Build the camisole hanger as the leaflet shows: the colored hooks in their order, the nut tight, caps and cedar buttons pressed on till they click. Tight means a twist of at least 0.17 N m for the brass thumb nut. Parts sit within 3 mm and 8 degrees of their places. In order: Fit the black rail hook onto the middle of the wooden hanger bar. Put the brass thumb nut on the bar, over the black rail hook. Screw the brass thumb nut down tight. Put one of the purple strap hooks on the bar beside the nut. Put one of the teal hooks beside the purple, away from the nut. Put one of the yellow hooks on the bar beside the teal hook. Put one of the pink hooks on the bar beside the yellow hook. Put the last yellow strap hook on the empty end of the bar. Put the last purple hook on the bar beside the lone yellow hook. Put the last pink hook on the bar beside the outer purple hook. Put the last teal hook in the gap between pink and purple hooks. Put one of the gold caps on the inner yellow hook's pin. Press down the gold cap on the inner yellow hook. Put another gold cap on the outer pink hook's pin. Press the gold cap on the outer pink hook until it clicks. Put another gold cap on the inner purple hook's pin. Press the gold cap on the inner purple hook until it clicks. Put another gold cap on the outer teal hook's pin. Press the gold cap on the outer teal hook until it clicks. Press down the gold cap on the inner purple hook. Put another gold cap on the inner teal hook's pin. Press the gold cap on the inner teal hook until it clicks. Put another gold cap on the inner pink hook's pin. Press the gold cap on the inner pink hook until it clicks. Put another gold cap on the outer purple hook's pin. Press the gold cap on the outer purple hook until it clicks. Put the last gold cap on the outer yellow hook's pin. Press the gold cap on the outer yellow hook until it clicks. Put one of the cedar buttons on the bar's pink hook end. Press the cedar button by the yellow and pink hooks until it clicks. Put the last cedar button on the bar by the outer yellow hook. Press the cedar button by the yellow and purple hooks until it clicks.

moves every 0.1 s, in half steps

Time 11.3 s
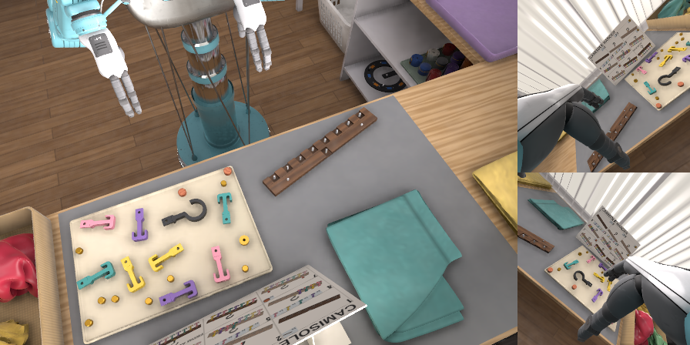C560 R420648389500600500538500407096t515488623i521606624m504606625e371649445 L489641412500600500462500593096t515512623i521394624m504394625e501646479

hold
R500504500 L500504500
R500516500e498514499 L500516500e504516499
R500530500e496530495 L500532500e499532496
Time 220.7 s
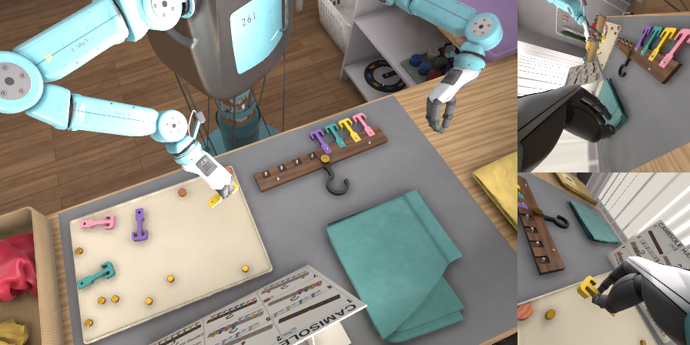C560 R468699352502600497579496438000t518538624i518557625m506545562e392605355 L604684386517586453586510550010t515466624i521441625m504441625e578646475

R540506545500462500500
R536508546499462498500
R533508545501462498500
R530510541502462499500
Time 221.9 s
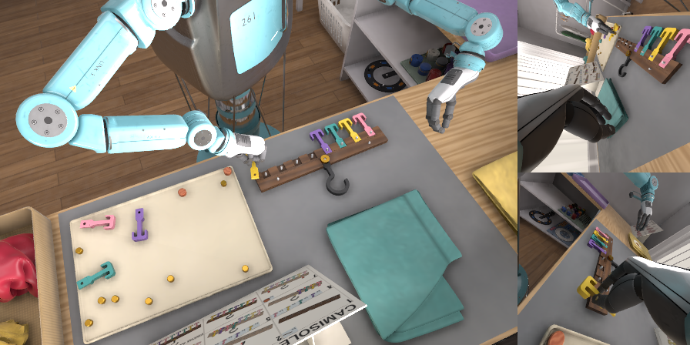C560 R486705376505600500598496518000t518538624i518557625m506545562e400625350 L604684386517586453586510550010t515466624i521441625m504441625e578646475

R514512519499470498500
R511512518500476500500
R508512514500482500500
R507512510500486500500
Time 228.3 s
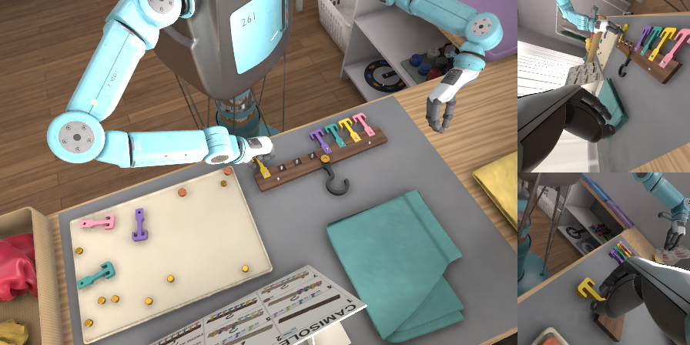C560 R490713380502600503588496547012t515528625i515565625m507543574e408633348 L604684386517586453586510550010t515466624i521441625m504441625e578646475

R495488491500508500500
R495488489500514500500
R495488489500518500500
R494486487500522500500
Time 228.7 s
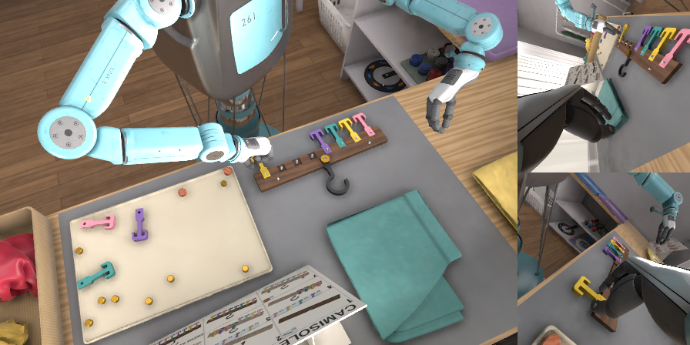C560 R489711378503600502593496537012t515528625i515565625m507543574e405630348 L604684386517586453586510550010t515466624i521441625m504441625e578646475

R493488483500526500500
R490488480500530500500
R490486478500534500500
R489486476500538500500
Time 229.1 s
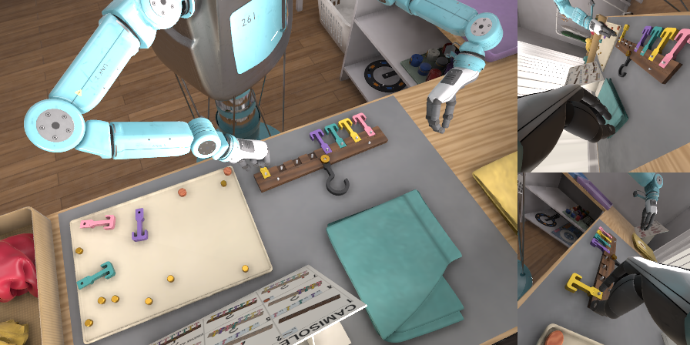C560 R487708374503600502598496518012t515528625i515565625m507543574e401627350 L604684386517586453586510550010t515466624i521441625m504441625e578646475

R487486475500538500500
R486486471500538500500
R483486469498540501500
R481488468500540500500
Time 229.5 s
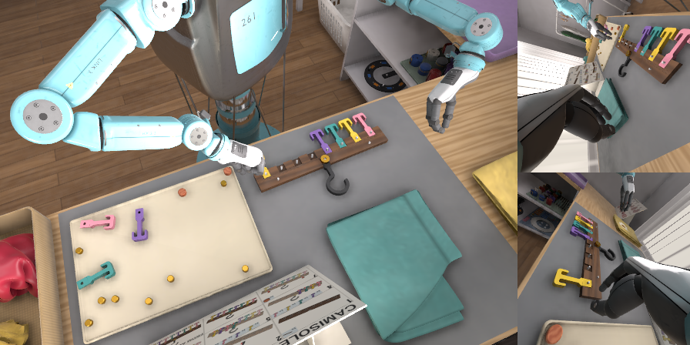C560 R484705368503600500599497490012t515528625i515565625m507543574e398622351 L604684386517586453586510550010t515466624i521441625m504441625e578646475

R480488466500538500500
R478490465500538500500
R477490463500538500500
R475490461501538502500
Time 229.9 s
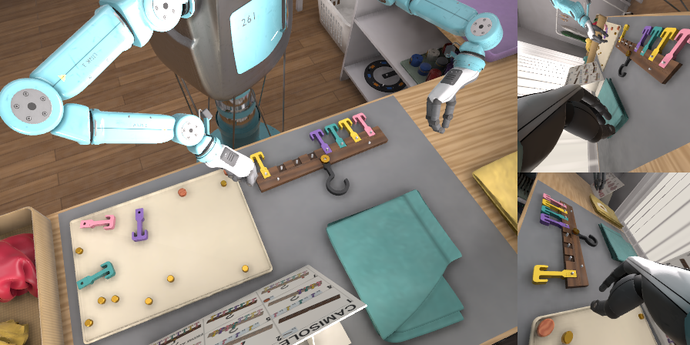C560 R479703361504600500593497462012t515528625i515565625m507543574e396616352 L604684386517586453586510550010t515466624i521441625m504441625e578646475

R473490462501540502500
R471490462500540500500
R469492463500538500500
R465494464501538502500
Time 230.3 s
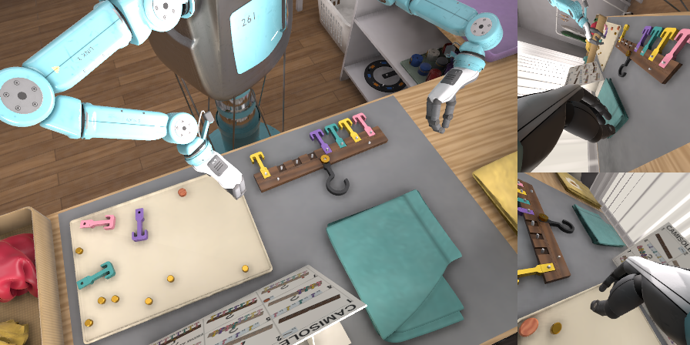C560 R472701352503600499576498435012t515528625i515565625m507543574e394611353 L604684386517586453586510550010t515466624i521441625m504441625e578646475

R463494463499538502500
R463492465498538501500
R462494467500538500500
R460496470500538500500
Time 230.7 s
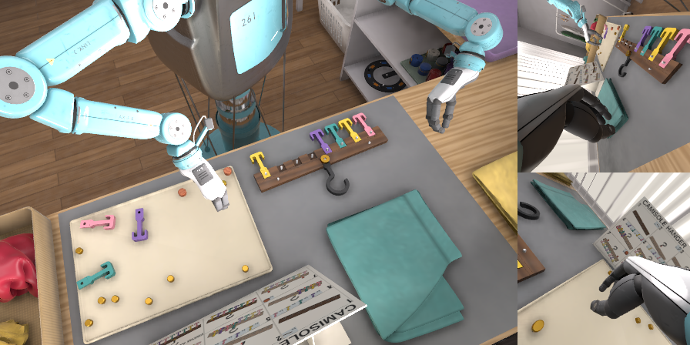C560 R464699344502600499554498416012t515528625i515565625m507543574e393606354 L604684386517586453586510550010t515466624i521441625m504441625e578646475

R468498476500530500500
R484498488
hold
R500500500499500502500
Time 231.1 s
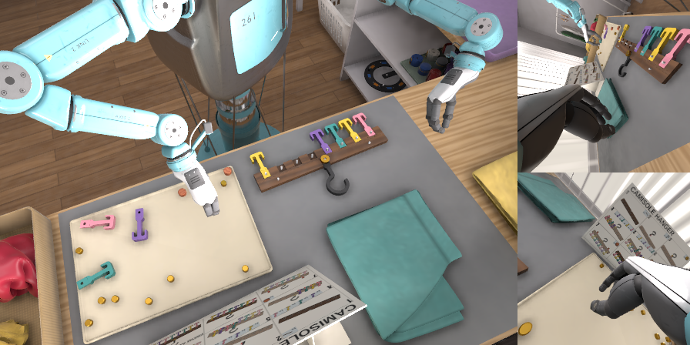C560 R460699342502600498546498411012t515528625i515565625m507543574e392604355 L604684386517586453586510550010t515466624i521441625m504441625e578646475

hold
R501500502500500500500
hold
R500500500
R490500494500508500500
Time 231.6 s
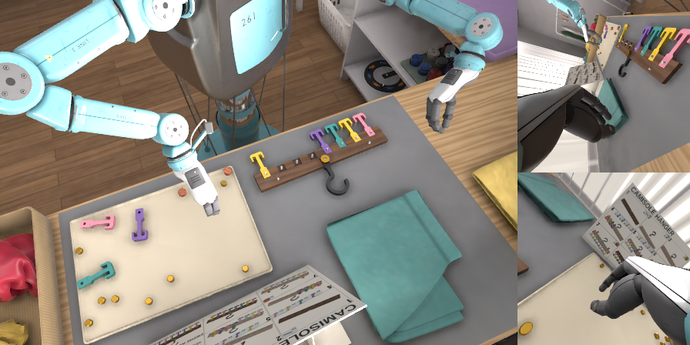C560 R460699342502600498546498411012t515528625i515565625m507543574e392605355 L604684386517586453586510550010t515466624i521441625m504441625e578646475

R473498485500524500500
R461498478500534500500
R456498477500538500500
R455500479501540502500
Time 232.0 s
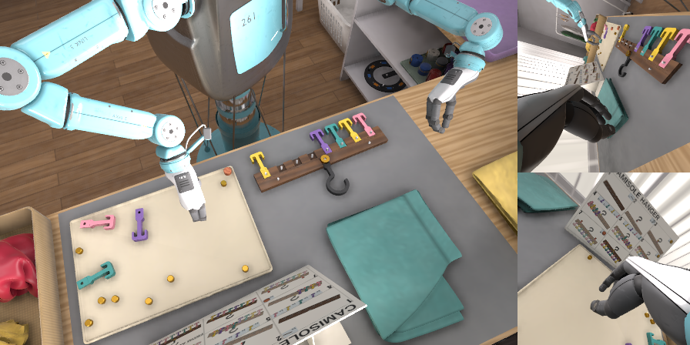C560 R453699338502600498525498403012t515528625i515565625m507543574e392602355 L604684386517586453586510550010t515466624i521441625m504441625e578646475

R453502482501538502500
R454502486500538500500
R453502488500538500500
R454502490501538502500
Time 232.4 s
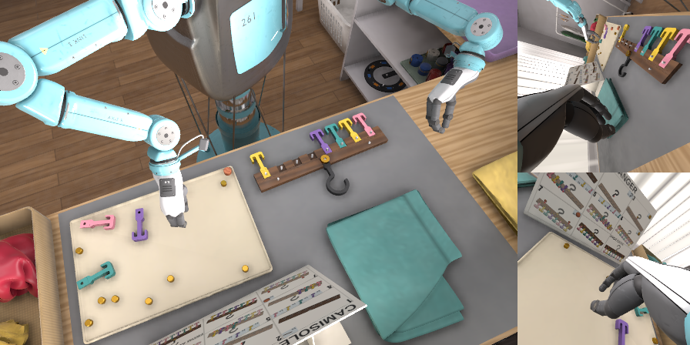C560 R443699335501600498497498400012t515528625i515565625m507543574e391601356 L604684386517586453586510550010t515466624i521441625m504441625e578646475

R456502492501538502500
R457504495500538500500
R456506498500538500500
R456506498500538500500
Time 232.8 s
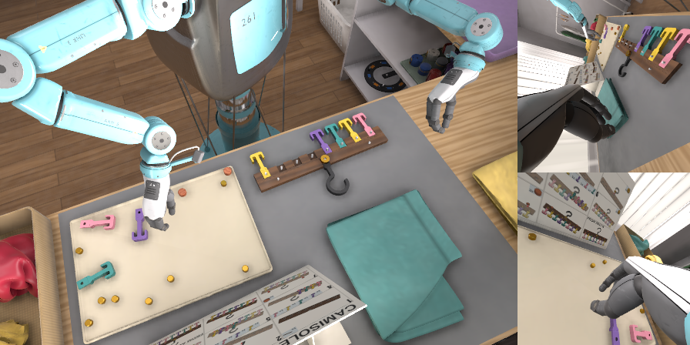C560 R434700334500600499469499405012t515528625i515565625m507543574e391600357 L604684386517586453586510550010t515466624i521441625m504441625e578646475

R460506499500538500500
R463506500501538502500
R466508503502538501500
R466508503502538499500
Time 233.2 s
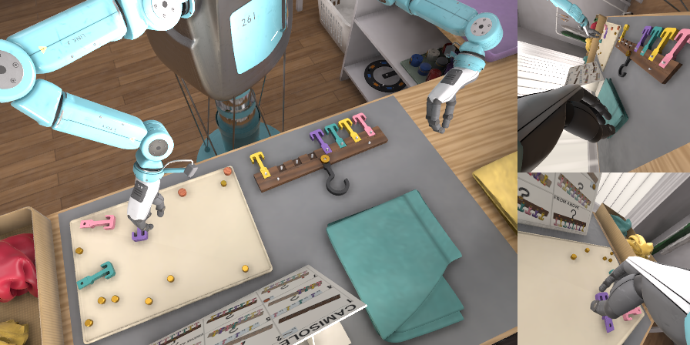C560 R425701334500600499443499418012t515528625i515565625m507543574e391600357 L604684386517586453586510550010t515466624i521441625m504441625e578646475

R468508503500538500500
R470508504500538500500
R474508503500538500500
R476508505501538502500
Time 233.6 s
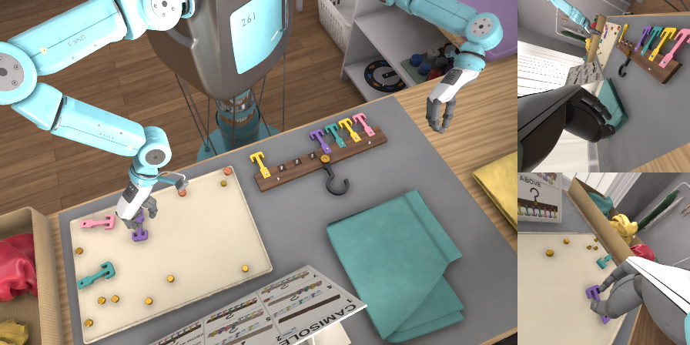C560 R419703335500600499422500437012t515528625i515565625m507543574e391601357 L604684386517586453586510550010t515466624i521441625m504441625e578646475

R478508504501538502500
R480508503500538500500
R484508502500536500500
R486508502502532499500
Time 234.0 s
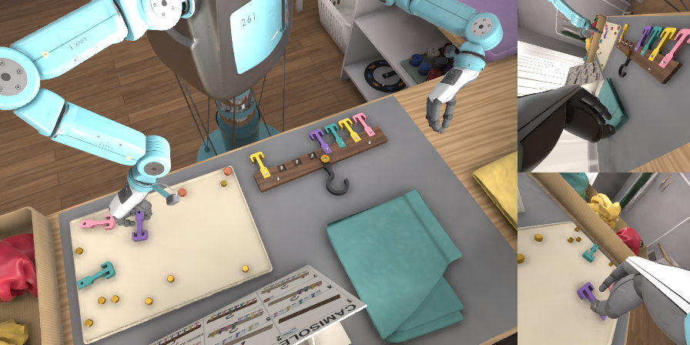C560 R415705336500600499408499461012t515528625i515565625m507543574e391604356 L604684386517586453586510550010t515466624i521441625m504441625e578646475

R488508501502528499500
R490508503500524500500
R492508502500520500500
R492508502500514500500
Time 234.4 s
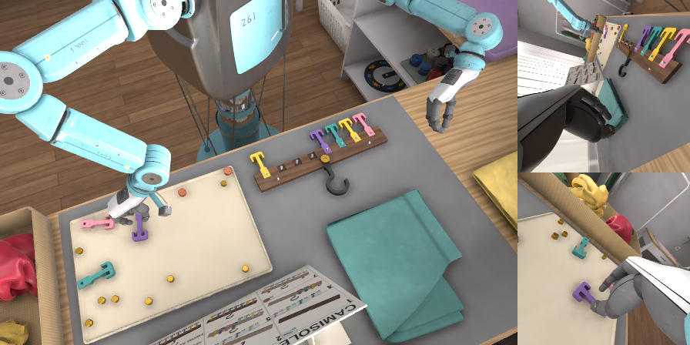C560 R413706336500600500403500477012t515528625i515565625m507543574e391605355 L604684386517586453586510550010t515466624i521441625m504441625e578646475

R494508500500510500500
R496508501500506500500
R496508501
R498506501
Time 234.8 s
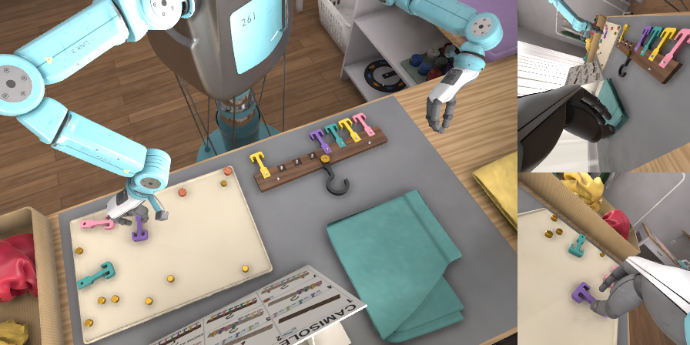C560 R411708336500600500401500484012t515528625i515565625m507543574e392606355 L604684386517586453586510550010t515466624i521441625m504441625e578646475

R498506501
hold
R500502500500502500500
R500500500
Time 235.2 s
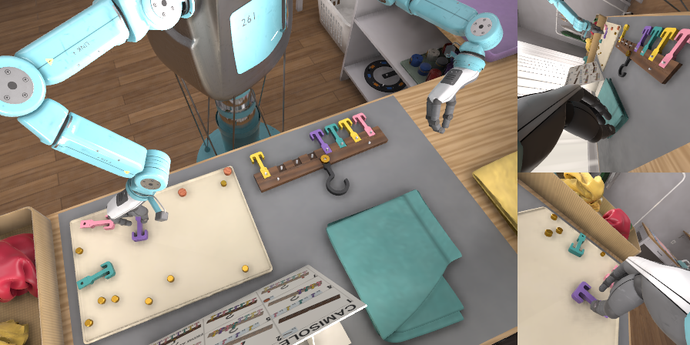C560 R411709337500600500401500484012t515528625i515565625m507543574e392607355 L604684386517586453586510550010t515466624i521441625m504441625e578646475

R500500500500500500500
hold
R500502500
R500506500
R500510500
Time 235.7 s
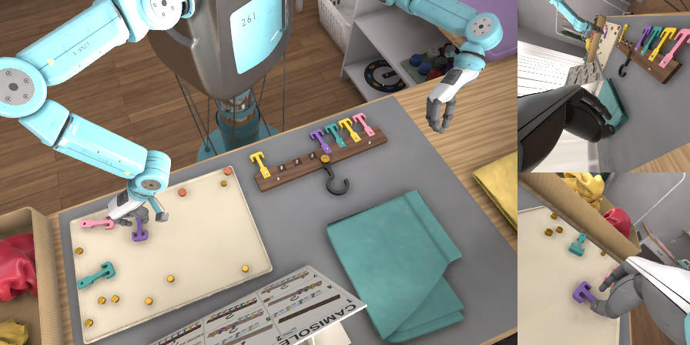C560 R411710337500600500401500484012t515528625i515565625m507543574e392607355 L604684386517586453586510550010t515466624i521441625m504441625e578646475

R500512500
R500514500
R500516500
R500516500
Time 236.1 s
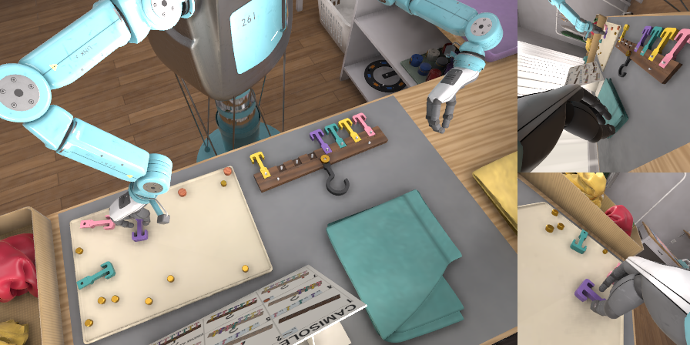C560 R411713337500600500401500484012t515528625i515565625m507543574e393610354 L604684386517586453586510550010t515466624i521441625m504441625e578646475

R500514500
R500510500
R500506500
hold
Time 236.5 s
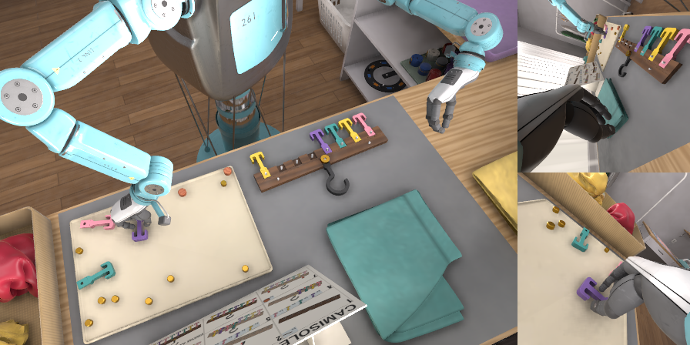C560 R411715337500600500401500484012t515528625i515565625m507543574e393611354 L604684386517586453586510550010t515466624i521441625m504441625e578646475

hold
Rt500506500i500495500
hold
Ri500495500
Rt500505500i501495500
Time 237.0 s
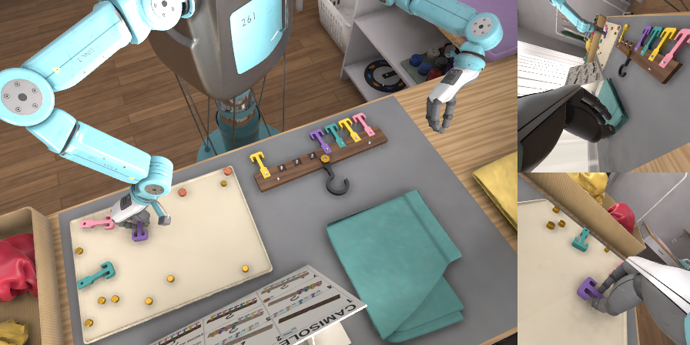C560 R411715337500600500401500484004t515533625i515561626m507543574e393611354 L604684386517586453586510550010t515466624i521441625m504441625e578646475

Rt500505500i501495500
Rt500505500i501494500
Rt500504499i500496499
Rt501512495i502488495m500500498
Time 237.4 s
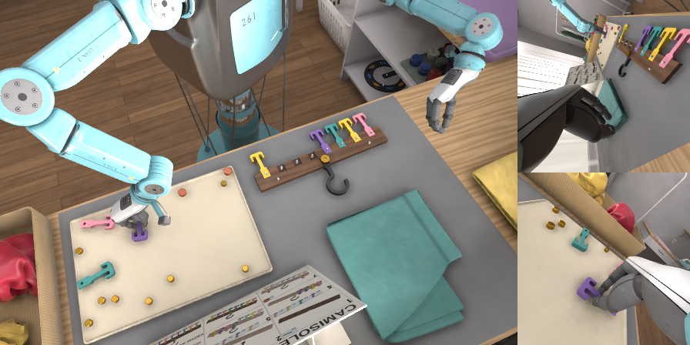C560 R411715337500600500401500484000t515536625i516557626m506543574e393611354 L604684386517586453586510550010t515466624i521441625m504441625e578646475

Rt502520491i504480490m500500497
Rt502523490i504478489m500500497
Ri501478490m500500497
Rt505521491m500500497
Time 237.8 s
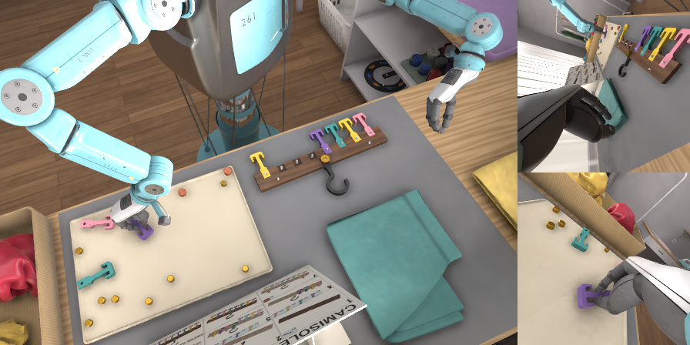C560 R411715337500600500401500484000t511539623i520555625m507543571e393611354 L604684386517586453586510550010t515466624i521441625m504441625e578646475

Rt509521492m500500497
Rt510521492m500500497
hold
R500498500m500500497
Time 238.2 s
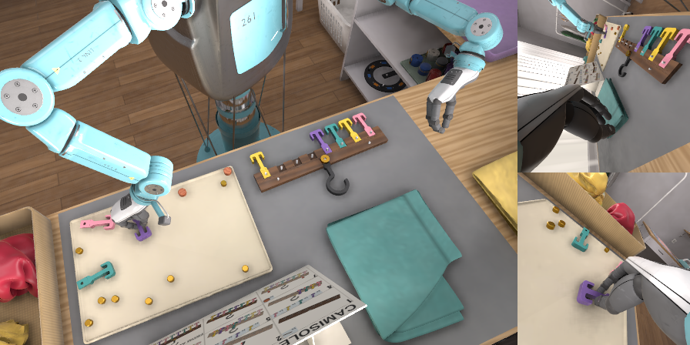C560 R411715337500600500401500484000t513538624i518556625m507544567e393611354 L604684386517586453586510550010t515466624i521441625m504441625e578646475

R500496500
R502492499
R502492499t506522491i503479490m500501498
R502492499
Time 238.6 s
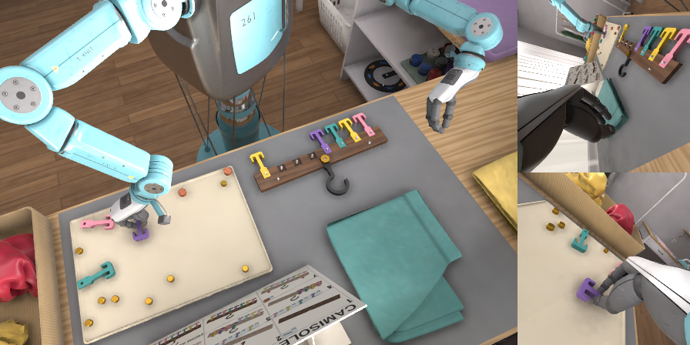C560 R411714337500600500401500484000t515537624i517556625m507544565e393611354 L604684386517586453586510550010t515466624i521441625m504441625e578646475

R504490501
R504490501
R504490499
R506490498500498500500
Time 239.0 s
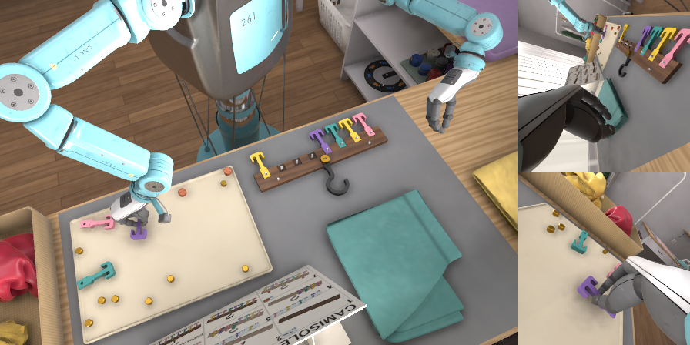C560 R412711337500600500401500484000t517537624i516556625m507545563e393609354 L604684386517586453586510550010t515466624i521441625m504441625e578646475

R508488500500494500500
R511488501502490499500
R511488501501488498500
R512488499499482498500
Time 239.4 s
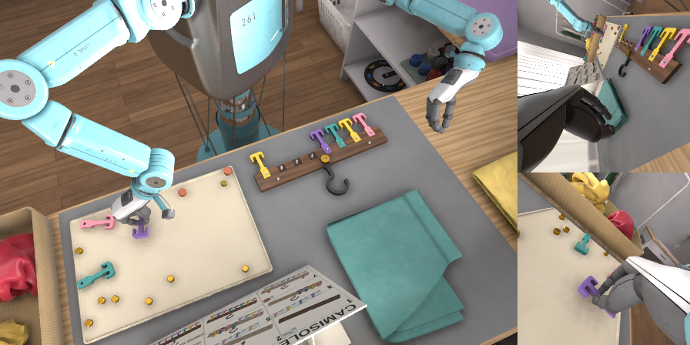C560 R414709337501600501403501478000t518537624i516556625m507545563e392608354 L604684386517586453586510550010t515466624i521441625m504441625e578646475

R515488500499478498500
R516488500501474498500
R519488501503470495500t502522491
R521488500503466495500
